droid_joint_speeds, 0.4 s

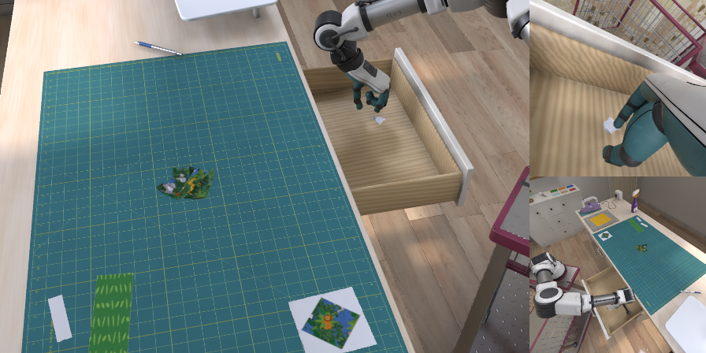R joints -48 -69 -120 82 123 -100 8, 114 -653 821, 1 -2 -100, -34 94 -3, 17, tips 15 23 124, 15 65 126, 7 43 74, -10 40 66. Camera 1279 -161 1832, -58 -40 -71, -56 83 -2

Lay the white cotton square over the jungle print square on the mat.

[0.02, 0.05, -0.04, 0.11, 0.00, 0.04, -0.04, 0.93, 0.000, 0.011, 0.000, 0.001, 0.000, 0.000, -0.002, 0.000, 0.000, 0.000, -0.003, 0.000]
